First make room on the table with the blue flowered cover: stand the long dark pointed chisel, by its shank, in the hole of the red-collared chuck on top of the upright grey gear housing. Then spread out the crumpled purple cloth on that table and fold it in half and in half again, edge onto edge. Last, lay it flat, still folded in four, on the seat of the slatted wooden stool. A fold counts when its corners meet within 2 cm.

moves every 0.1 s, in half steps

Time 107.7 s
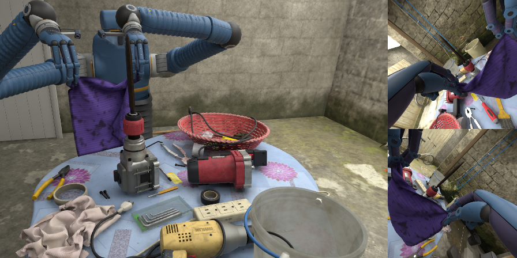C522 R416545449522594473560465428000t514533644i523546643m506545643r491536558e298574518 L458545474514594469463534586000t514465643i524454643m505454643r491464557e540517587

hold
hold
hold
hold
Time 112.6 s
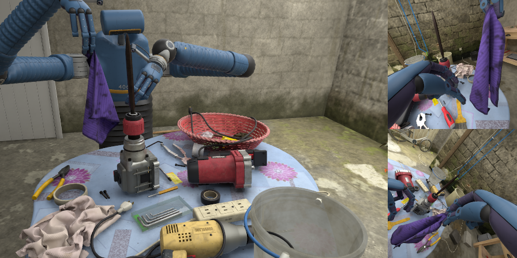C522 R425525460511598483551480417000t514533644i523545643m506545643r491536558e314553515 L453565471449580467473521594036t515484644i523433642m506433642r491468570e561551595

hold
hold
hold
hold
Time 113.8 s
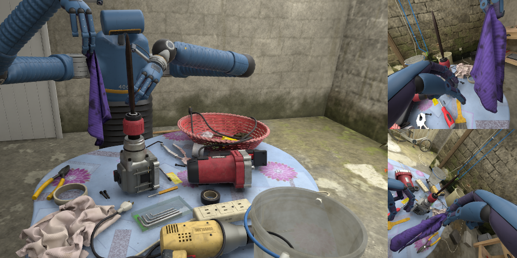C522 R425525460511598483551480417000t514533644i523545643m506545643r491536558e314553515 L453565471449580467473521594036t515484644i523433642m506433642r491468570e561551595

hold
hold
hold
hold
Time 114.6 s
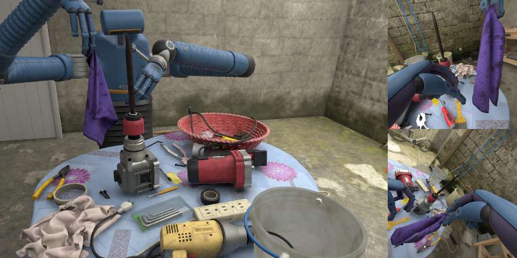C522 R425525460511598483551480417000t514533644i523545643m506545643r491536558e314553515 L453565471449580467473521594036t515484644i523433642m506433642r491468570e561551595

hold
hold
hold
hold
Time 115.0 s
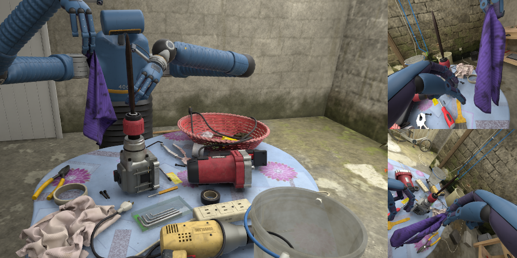C522 R425525460511598483551480417000t514533644i523545643m506545643r491536558e314553515 L453565471449580467473521594036t515484644i523433642m506433642r491468570e561551595

hold
hold
hold
hold
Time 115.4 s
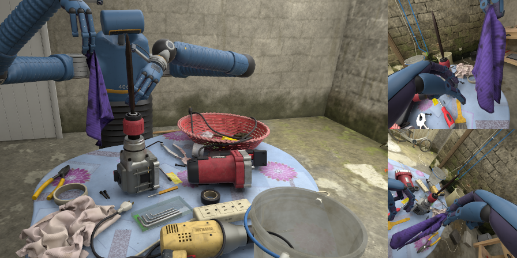C522 R425525460511598483551480417000t514533644i523545643m506545643r491536558e314553515 L453565471449580467473521594036t515484644i523433642m506433642r491468570e561551594

hold
hold
hold
hold
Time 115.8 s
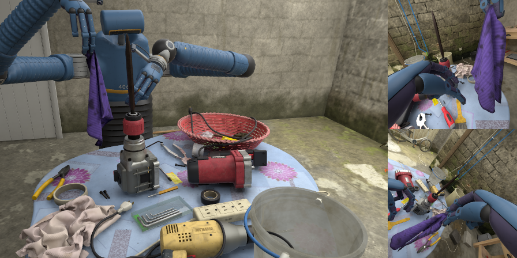C522 R425525460511598483551480417000t514533644i523545643m506545643r491536558e314553515 L453565471449580467473521594036t515484644i523433642m506433642r491468570e561551594

hold
hold
hold
hold
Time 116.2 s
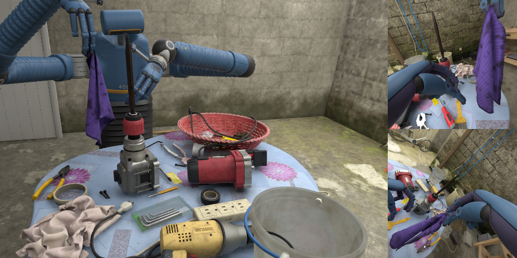C522 R425525460511598483551480417000t514533644i523545643m506545643r491536558e314553515 L453565471449580467473521594036t515484644i523433642m506433642r491468570e561551594

hold
hold
hold
hold
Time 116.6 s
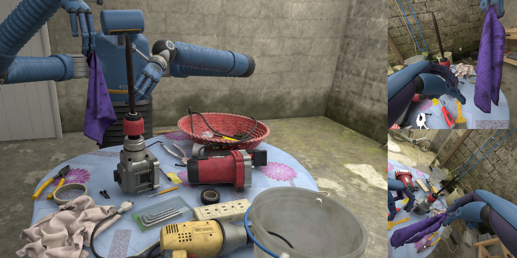C522 R425525460511598483551480417000t514533644i523545643m506545643r491536558e314553515 L453565471449580467473521594036t515484644i523433642m506433642r491468570e561551595

hold
hold
hold
hold
hold
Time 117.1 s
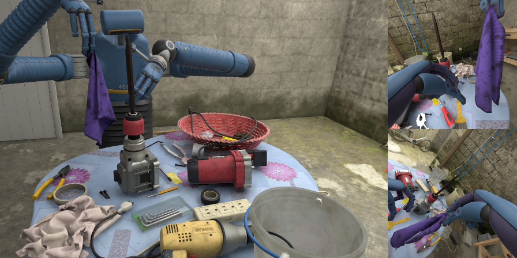C522 R425525460511598483551480417000t514533644i523545643m506545643r491536558e314553515 L453565471449580467473521594036t515484644i523433642m506433642r491468570e561551595

hold
hold
hold
hold
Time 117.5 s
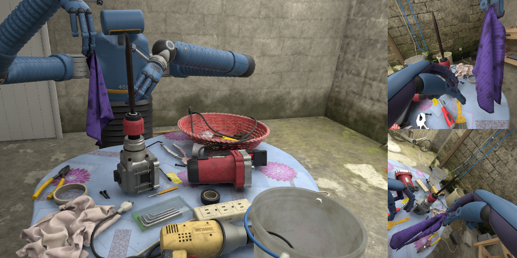C522 R425525460511598483551480417000t514533644i523545643m506545643r491536558e314553515 L453565471449580467473521594036t515484644i523433642m506433642r491468570e561551594

hold
hold
hold
hold
hold
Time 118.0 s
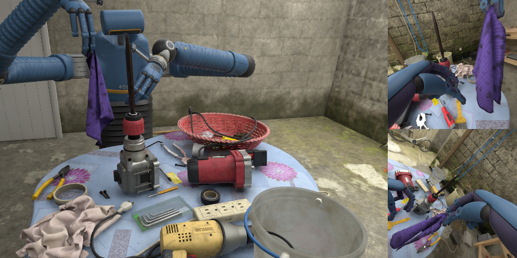C522 R425525460511598483551480417000t514533644i523545643m506545643r491536558e314553515 L453565471449580467473521594036t515484644i523433642m506433642r491468570e561551595

hold
hold
hold
hold
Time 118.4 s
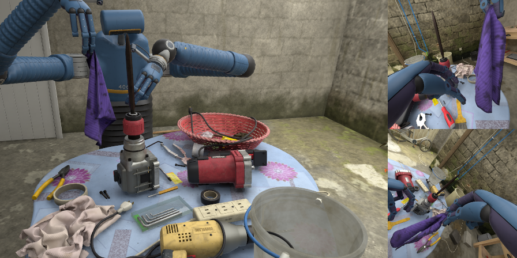C522 R425525460511598483551480417000t514533644i523545643m506545643r491536558e314553515 L453565471449580467473521594036t515484644i523433642m506433642r491468570e561551595

hold
hold
hold
hold
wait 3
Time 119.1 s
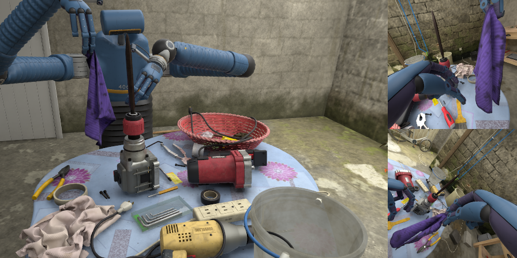C522 R425525460511598483551480417000t514533644i523545643m506545643r491536558e314553515 L453565471449580467473521594036t515484644i523433642m506433642r491468570e561551594

hold
hold
hold
hold
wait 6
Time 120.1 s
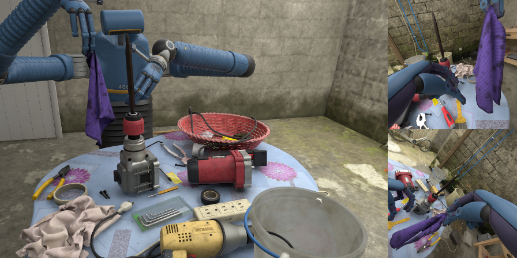C522 R425525460511598483551480417000t514533644i523545643m506545643r491536558e314553515 L453565471449580467473521594036t515484644i523433642m506433642r491468570e561551594

hold
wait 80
R499496502500496500500
R499496502498492499500
R499496502498486499500
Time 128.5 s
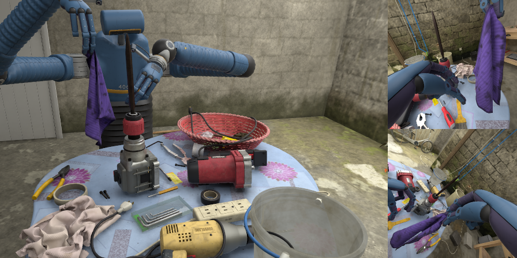C522 R426525460511598483553480418000t514533644i523545643m506545643r491536558e314554515 L453565471449580467473521594036t515484644i523433642m506433642r491468570e561551594

R497498501500480500500
R497496501500472500500
R497496501500466500500
R497496501500462500500e501518498
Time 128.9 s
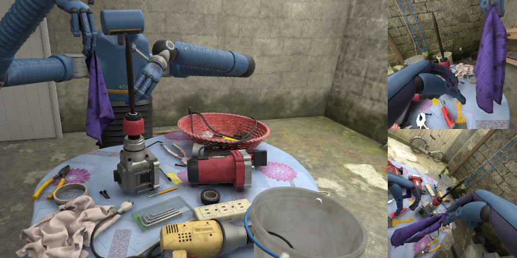C522 R425525460514598485569479430000t514533644i523545643m506545643r491536558e313557515 L453565471449580467473521594036t515484644i523433642m506433642r491468570e561551595

R499498502500460500500
R497494501501460498500
R499496502501460498500
R498496499500462500500
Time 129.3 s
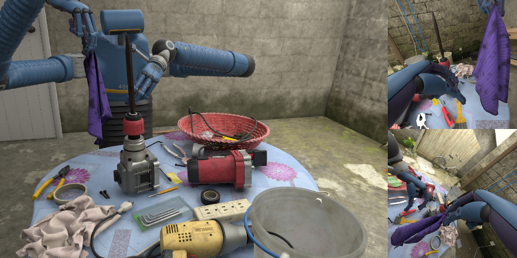C522 R425525461519598490586479454000t515533644i523546643m506545643r491536558e314560514 L453565471449580467473521594036t515484644i523433642m506433642r491468570e561551595

R500498500500462500500
R499496502500460500500
R499496502500460500500
R500496500500460500500
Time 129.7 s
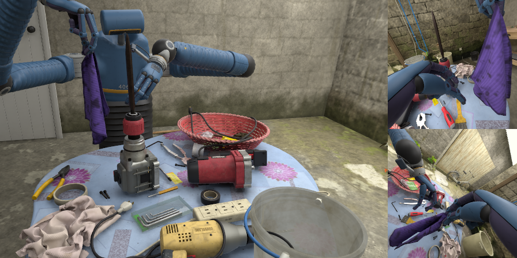C522 R425525461521598495596479481000t515533644i523546643m506545643r491536558e319562513 L453565471449580467473521594036t515484644i523433642m506433642r491468570e561551595

R500498500502462501500
R500496500502462501500
R500496500500464500500e534492495
R500496500500470500500
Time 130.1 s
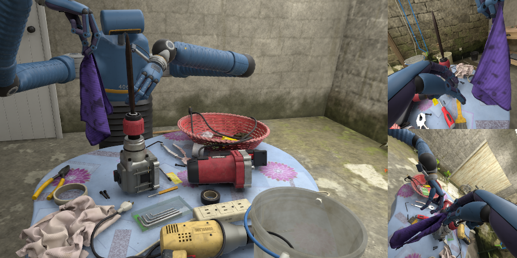C522 R425525460521598502597479508000t515533644i523546643m506545643r491536558e325561512 L453565471449580467473521594036t515484644i523433642m506433642r491468570e561551595

R499496502500476500500
R499496502500482500500
R499494502499488502500
hold
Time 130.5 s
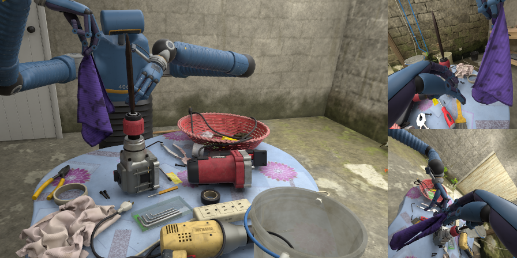C522 R425525460520598505595479522000t515533644i523546643m506545643r491536558e330560511 L453565471449580467473521594036t515484644i523433642m506433642r491468570e561551595

hold
hold
hold
hold
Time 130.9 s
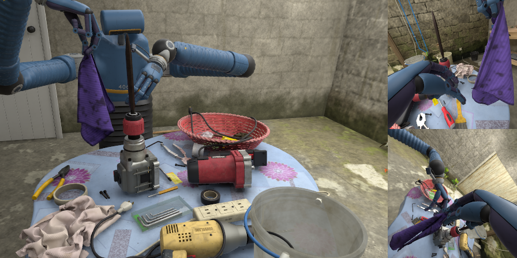C522 R426525460520598505595480523000t515533644i523546643m506545643r491536558e330560511 L453565471449580467473521594036t515484644i523433642m506433642r491468570e561551595

hold
hold
hold
hold
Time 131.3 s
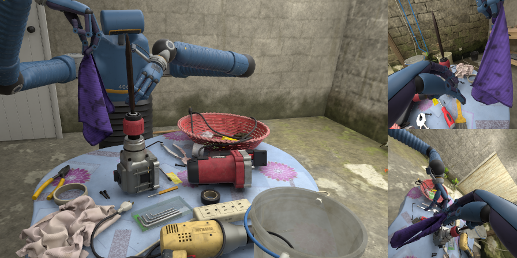C522 R426525460520598505595480523000t515533644i523546643m506545643r491536558e330560511 L453565471449580467473521594036t515484644i523433642m506433642r491468570e562551595

hold
hold
hold
hold
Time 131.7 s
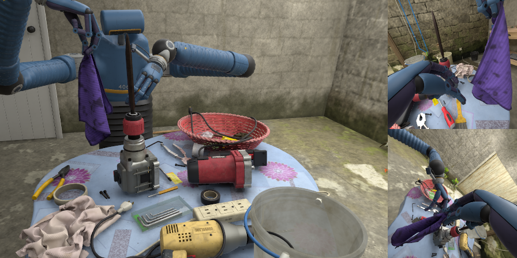C522 R426525460520598505595480523000t515533644i523546643m506545643r491536558e330560511 L453565471449580467473521594036t515484644i523433642m506433642r491468570e561551595

hold
hold
hold
hold
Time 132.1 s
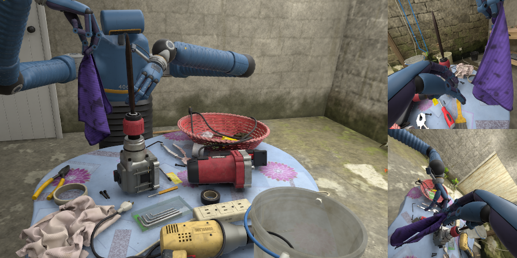C522 R426525460520598505595480523000t515533644i523546643m506545643r491536558e330560511 L453565471449580467473521594036t515484644i523433642m506433642r491468570e561551595

hold
hold
hold
hold
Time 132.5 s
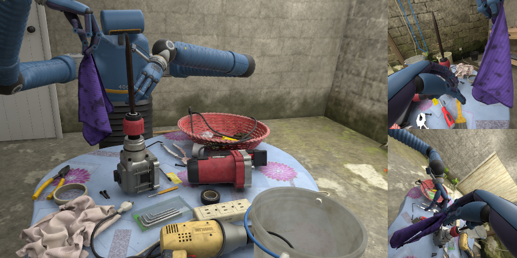C522 R426525460520598505595480523000t515533644i523546643m506545643r491536558e330560511 L453565471449580467473521594036t515484644i523433642m506433642r491468570e561551595

hold
hold
hold
hold
hold
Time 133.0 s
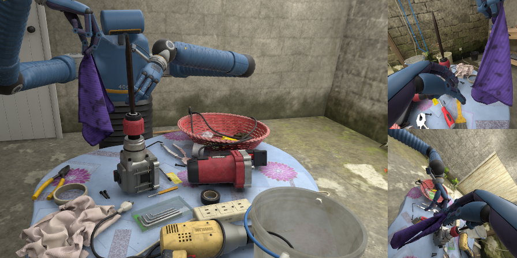C522 R426525460520598505595480523000t515533644i523546643m506545643r491536558e330560511 L453565471449580467473521594036t515484644i523433642m506433642r491468570e561551595

hold
hold
hold
hold
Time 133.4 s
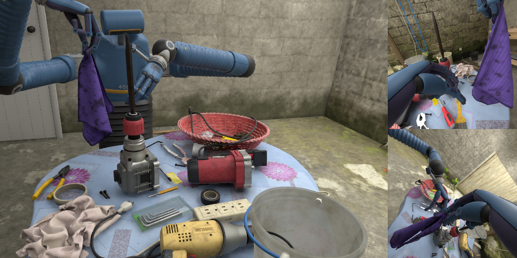C522 R426525460520598505595480523000t515533644i523546643m506545643r491536558e330560511 L453565471449580467473521594036t515484644i523433642m506433642r491468570e561551595

hold
hold
hold
hold
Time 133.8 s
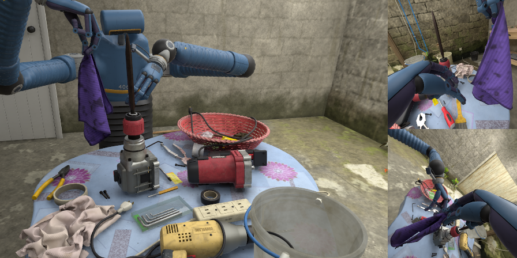C522 R426525460520598505595480523000t515533644i523546643m506545643r491536558e330560511 L453565471449580467473521594036t515484644i523433642m506433642r491468570e561551595

hold
hold
hold
hold
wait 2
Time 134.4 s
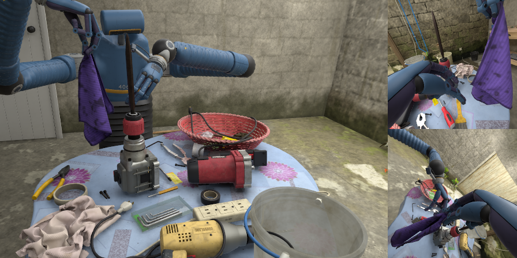C522 R426525460520598505595480523000t515533644i523546643m506545643r491536558e330560511 L453565471449580467473521594036t515484644i523433642m506433642r491468570e561551595

hold
hold
hold
hold
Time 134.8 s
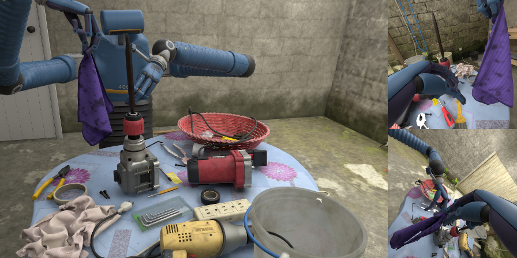C522 R426525460520598505595480523000t515533644i523546643m506545643r491536558e330560511 L453565471449580467473521594036t515484644i523433642m506433642r491468570e561551595

hold
hold
hold
hold
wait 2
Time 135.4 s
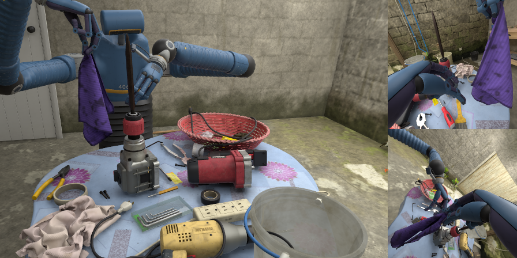C522 R426525460520598505595480523000t515533644i523546643m506545643r491536558e330560511 L453565471449580467473521594036t515484644i523433642m506433642r491468570e561551595

hold
hold
hold
hold
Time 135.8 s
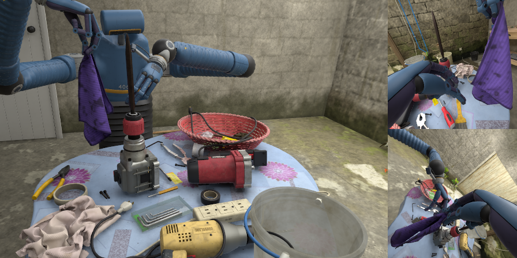C522 R426525460520598505595480523000t515533644i523546643m506545643r491536558e330560511 L453565471449580467473521594036t515484644i523433642m506433642r491468570e561551595

L491492495500506500500
L481488487503514499500
L471482475504524499500
L464476470504530499500
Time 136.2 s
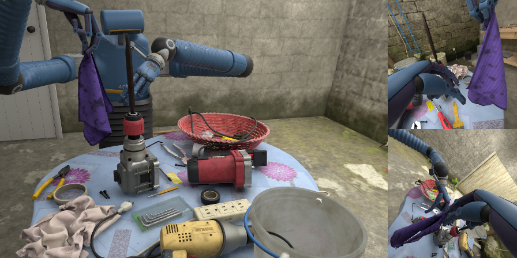C522 R426525460520598505595480522000t515533644i523546643m506545643r491536558e330560511 L448563467446581476485519597036t515484644i523433642m506433642r491468570e559551591

L467478473502526501500
L477482481502520501500e474506472
R499496504 L488488491e485502484
hold
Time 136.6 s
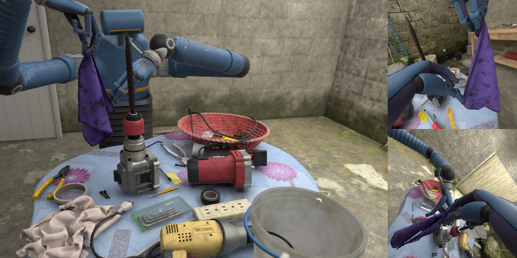C522 R425525460520598505595480523000t515533644i523546643m506545643r491536558e330560511 L444560464444581484497517598036t515484644i523433642m506433642r491468570e553550586

hold
hold
hold
hold
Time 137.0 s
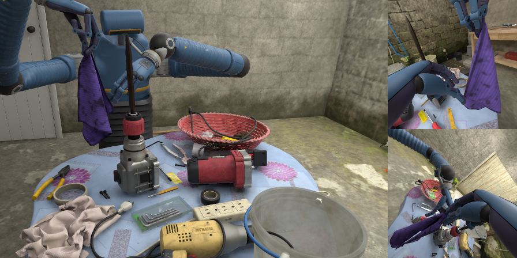C522 R425525460520598505595480522000t515533644i523546643m506545643r491536558e330560511 L444560464444581484497517598036t515484644i523433642m506433642r491468570e553550586

hold
hold
hold
hold
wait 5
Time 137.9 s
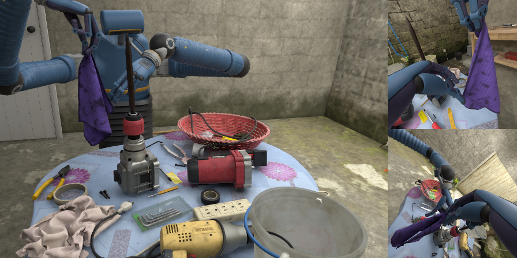C522 R425525460520598505595480522000t515533644i523546643m506545643r491536558e330560511 L444560464443581484497517598036t515484644i523433642m506433642r491468570e553550586

hold
hold
hold
hold
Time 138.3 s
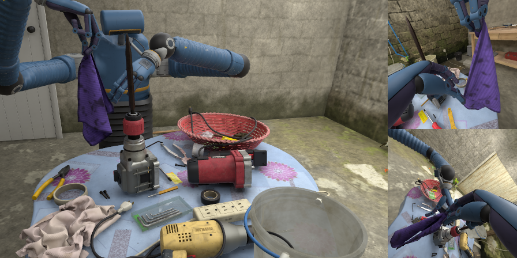C522 R425525460520598505595480522000t515533644i523546643m506545643r491536558e330560511 L444560464443581484497517598036t515484644i523433642m506433642r491468570e553550586

hold
L496502501500506500500t500497500i500503500m500502500
L489510500502512501500t500495500i500503499
L481518500504516501500t500499500i500501500m500500501
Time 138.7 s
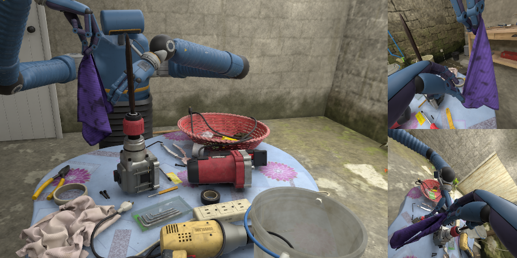C522 R425525460520598505595480522000t515533644i523546643m506545643r491536558e330560511 L442562464442581488503516599030t515481644i523436642m506435642r491468570e553552585

L479520499504520501500t500501500i501500500m500501500
L481518500502520501500t500501500
L487512500502514501500
L491504501
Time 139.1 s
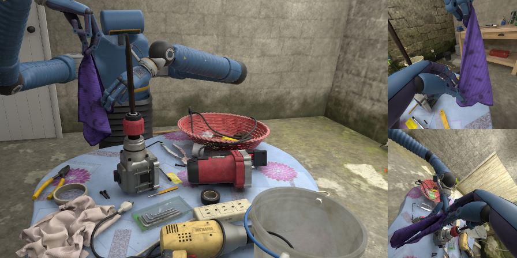C522 R425525460520598505595480523000t515533644i523546643m506545643r491536558e330560511 L438566464441581497514514598031t515482644i524435642m506435642r491468570e550557581

L497500503500502500500i499500500
hold
hold
hold
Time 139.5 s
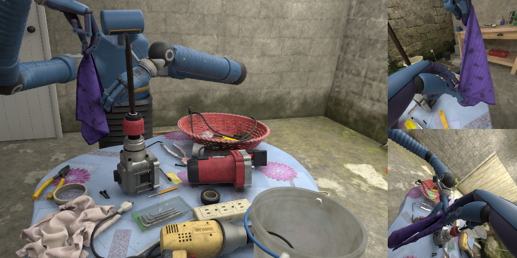C522 R425525460520598505595480522000t515533644i523546643m506545643r491536558e330560511 L438567464441581497515514598031t515482644i523435642m506435642r491468570e550557581

hold
hold
hold
hold
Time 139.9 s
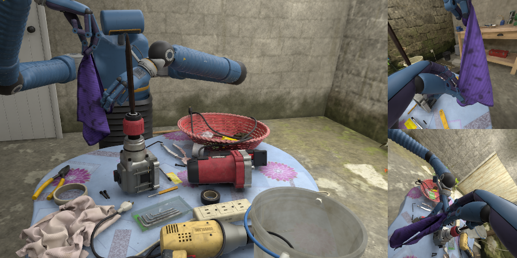C522 R425525460520598505595480522000t515533644i523546643m506545643r491536558e330560511 L438567464441581497515514598031t515482644i523435642m506435642r491468570e550557581

hold
hold
hold
hold
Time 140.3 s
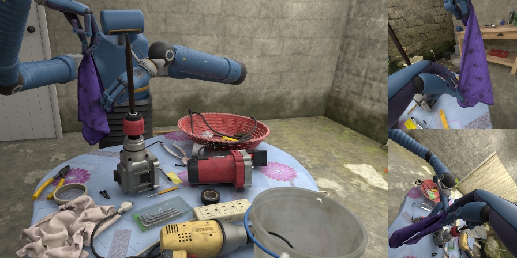C522 R425525460520598505595480522000t515533644i523546643m506545643r491536558e330560511 L438567464441581497515514598031t515482644i523435642m506435642r491468570e550557581

hold
hold
hold
hold
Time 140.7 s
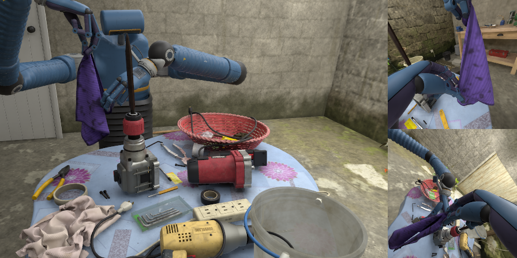C522 R425525460520598505595480522000t515533644i523546643m506545643r491536558e330560511 L438567464441581497515514598031t515482644i523435642m506435642r491468570e550557581

hold
hold
hold
hold
